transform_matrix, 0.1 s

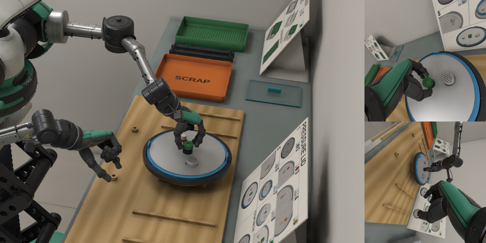R 460 -300 217, 63 -13 -76, 21 98 0, 24, tips 15 20 124, 15 74 126, 6 43 74, -10 40 66, -21 40 59. L 606 5 115, 0 0 -100, -79 -61 0, 35, tips 15 -22 124, 24 -72 126, 6 -72 125, -10 -40 65, -22 -39 59. Base. Camera 781 -1453 1149, -11 83 -55, 98 17 6
right matrix: -0.748 0.205 0.631 0.460 0.160 0.979 -0.129 -0.300 -0.644 0.004 -0.765 0.217; gripper: 0.024; thumb: 0.015 0.020 0.124; index: 0.015 0.074 0.126; middle: 0.006 0.043 0.074; ring: -0.010 0.040 0.066; little: -0.021 0.040 0.059
left matrix: 0.610 -0.792 0.004 0.606 -0.792 -0.610 0.000 0.005 0.003 -0.003 -1.000 0.115; gripper: 0.035; thumb: 0.015 -0.022 0.124; index: 0.024 -0.072 0.126; middle: 0.006 -0.072 0.125; ring: -0.010 -0.040 0.065; little: -0.022 -0.039 0.059
base: 0.000 0.000 0.000

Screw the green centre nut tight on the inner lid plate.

right matrix: -0.748 0.205 0.632 0.459 0.160 0.979 -0.128 -0.300 -0.644 0.005 -0.765 0.217; thumb: 0.015 0.019 0.124; middle: 0.007 0.044 0.074; ring: -0.010 0.040 0.065; little: -0.021 0.039 0.059
left matrix: 0.869 -0.495 -0.007 0.605 -0.495 -0.869 0.008 0.003 -0.010 -0.003 -1.000 0.115; middle: 0.006 -0.071 0.126; ring: -0.010 -0.041 0.066; little: -0.021 -0.040 0.059
